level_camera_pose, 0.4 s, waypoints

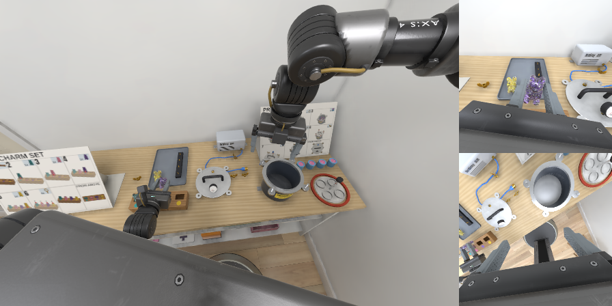R 133 358 308, 0 100 0, 97 0 -25, 110. L -287 586 327, -5 35 94, 99 17 -1, 33. Base. Camera 1493, 0 77 64, 100 0 0
R533590327500600500597500475110 L428646332495535594599517499033 B500500500

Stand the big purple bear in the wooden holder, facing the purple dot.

L427645323495534594600500506000
